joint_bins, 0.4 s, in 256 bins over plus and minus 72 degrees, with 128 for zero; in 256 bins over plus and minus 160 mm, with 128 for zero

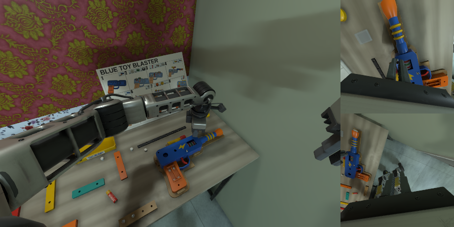R joints -19 126 23 130 -63 69 -117, 322 -269 287, 0 0 -100, -26 -97 0, 15. L joints 63 3 -75 62 -119 88 153, 495 -11 68, 0 0 -100, -99 -12 0, 8. Torso joints 471. Base. Head 12 45. Camera 119 17 547, 69 15 -71, 21 -98 0

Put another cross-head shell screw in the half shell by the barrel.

128 128 128 128 128 128 128 36 127 128 128 127 128 127 128 13 128 128 128 128 128 128
